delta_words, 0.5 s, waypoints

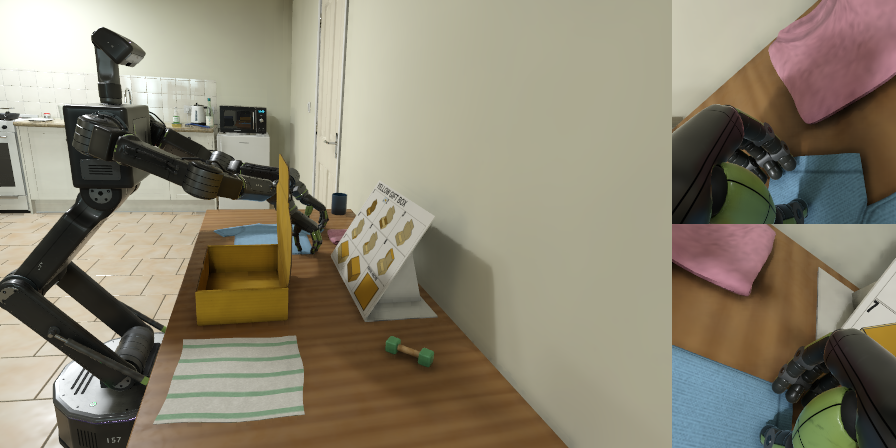R -76 495 1315, 1 100 0, 100 -1 -2, 28, tips 15 25 124, 21 68 126, 4 68 125, -12 69 122, -28 71 109. L -56 495 1558, 1 100 0, -98 1 -19, 25, tips 15 -27 124, 21 -67 125, 4 -67 125, -12 -68 122, -27 -70 109. Base. Camera 511, 2 29 96, 100 -5 0

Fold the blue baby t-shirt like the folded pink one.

R down 4 tipaway 0 close 10t501505500i500494500m500496501r500495500l500495500 L left 1 down 4 away 1 tipaway 0 close 9t500495500i500504500m500504500r500505500l500505500 B500500500
